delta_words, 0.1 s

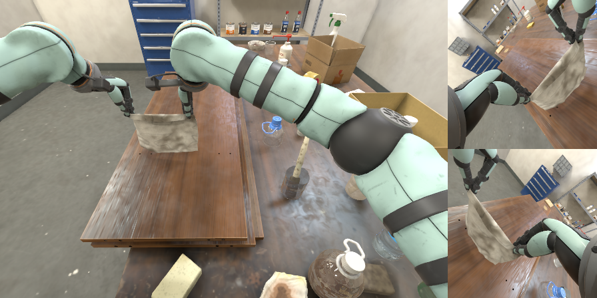R -91 278 430, -7 100 0, -23 -1 97, 0, tips 13 34 105, 19 42 106, 4 41 106. L -244 278 427, 7 100 1, -19 2 -98, 0, tips 12 -39 104, 20 -44 106, 6 -39 105. Camera 480, 0 69 72, 100 -1 0

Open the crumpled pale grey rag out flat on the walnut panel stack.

R down 27 near 7 tipaway 2t502523489i497484492m500493497 L left 1 down 26 near 8 tipaway 2t502481490i496517492m498506497
